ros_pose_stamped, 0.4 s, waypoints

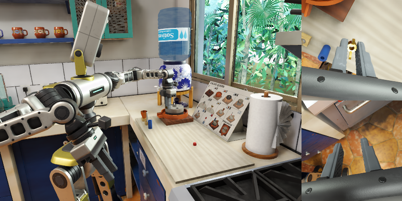R 358 -353 196, 49 13 -87, 25 -97 0, 31. L 346 405 153, 0 0 -100, 78 -62 0, 15. Base. Camera 622 -776 531, -30 92 -27, 95 30 -4
right_pose: {position: {x: 0.3579, y: -0.3525, z: 0.1959}, orientation: {x: -0.958, y: -0.124, z: -0.258, w: 0.032}}
right_gripper: {position: 0.0305}
left_pose: {position: {x: 0.3455, y: 0.4054, z: 0.1530}, orientation: {x: 0.900, y: 0.436, z: 0.001, w: 0.001}}
left_gripper: {position: 0.0148}
base: {forward: 0.0000, left: 0.0000, turn_left: 0.000}

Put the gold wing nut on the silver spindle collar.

left_pose: {position: {x: 0.3468, y: 0.4750, z: 0.1667}, orientation: {x: 0.785, y: 0.619, z: 0.000, w: -0.002}}
left_gripper: {position: 0.0000}
